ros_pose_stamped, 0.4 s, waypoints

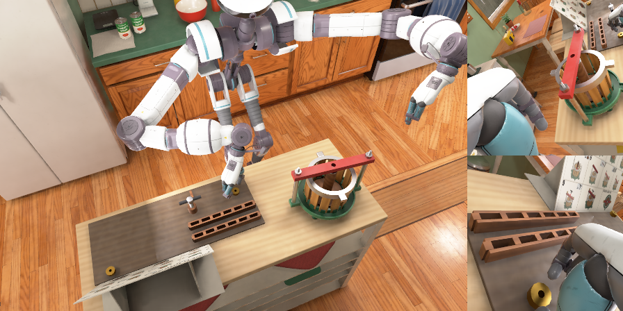R 628 -275 35, 0 0 -100, 61 -80 0, 26, tips 24 26 134, 25 90 136, 9 54 93. L 793 366 356, 0 0 -100, -46 89 0, 23, tips 22 -28 153, 22 -88 155, 9 -54 92. Base. Camera 1396 -500 1252, -60 18 -78, 36 93 -6
right_pose: {position: {x: 0.6276, y: -0.2747, z: 0.0345}, orientation: {x: 0.948, y: 0.319, z: -0.002, w: 0.000}}
right_gripper: {position: 0.0260}
right_thumb: {thumb_x: 0.0244, thumb_y: 0.0257, thumb_z: 0.1337}
right_index: {index_x: 0.0246, index_y: 0.0901, index_z: 0.1355}
right_middle: {middle_x: 0.0086, middle_y: 0.0541, middle_z: 0.0926}
left_pose: {position: {x: 0.7928, y: 0.3660, z: 0.3563}, orientation: {x: 0.239, y: -0.971, z: 0.001, w: 0.001}}
left_gripper: {position: 0.0226}
left_thumb: {thumb_x: 0.0217, thumb_y: -0.0280, thumb_z: 0.1530}
left_index: {index_x: 0.0224, index_y: -0.0881, index_z: 0.1547}
left_middle: {middle_x: 0.0089, middle_y: -0.0539, middle_z: 0.0924}
base: {forward: 0.0000, left: 0.0000, turn_left: 0.000}

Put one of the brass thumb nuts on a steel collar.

right_pose: {position: {x: 0.6282, y: -0.2743, z: 0.0149}, orientation: {x: 0.948, y: 0.319, z: 0.000, w: 0.001}}
right_gripper: {position: 0.0225}
right_thumb: {thumb_x: 0.0244, thumb_y: 0.0287, thumb_z: 0.1327}
right_index: {index_x: 0.0256, index_y: 0.0881, index_z: 0.1345}
right_middle: {middle_x: 0.0086, middle_y: 0.0541, middle_z: 0.0927}
left_pose: {position: {x: 0.7926, y: 0.3658, z: 0.3565}, orientation: {x: 0.239, y: -0.971, z: 0.001, w: 0.001}}
left_gripper: {position: 0.0223}
left_thumb: {thumb_x: 0.0220, thumb_y: -0.0275, thumb_z: 0.1530}
left_index: {index_x: 0.0224, index_y: -0.0880, index_z: 0.1546}
left_middle: {middle_x: 0.0089, middle_y: -0.0540, middle_z: 0.0926}
base: {forward: -0.0001, left: 0.0000, turn_left: 0.000}
